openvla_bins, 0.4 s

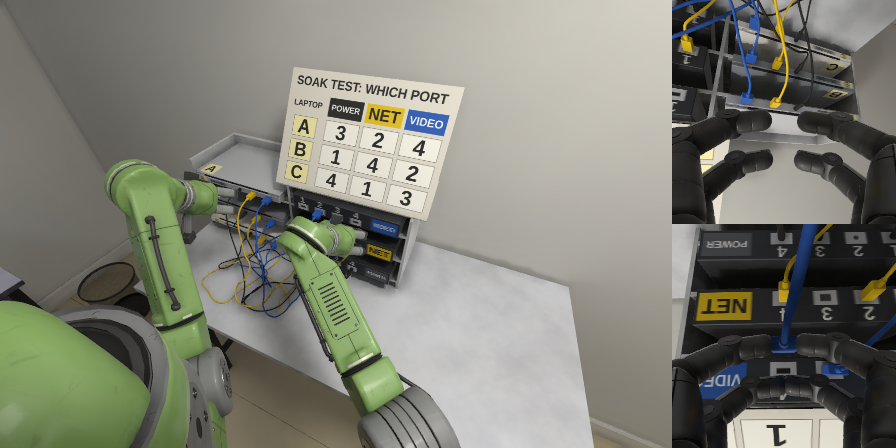R 30 30 735, 33 -1 94, -91 -28 32, 14, tips 18 -15 130, 18 16 130, -18 6 129, -18 -5 129. L -278 -51 693, 6 0 100, -100 -5 6, 18, tips 18 17 130, 18 -17 130, -18 -16 131, -18 17 131. Base. Head 25 41. Camera 1531, 0 -75 -66

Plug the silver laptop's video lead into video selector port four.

129 127 129 129 128 128 0 128 127 129 128 129 129 128 129 129 128 127 129 128 128 128 128 128 128 35 128 128 128 128 128 128 128 128 128 128 128 128 128 128 128 128 128
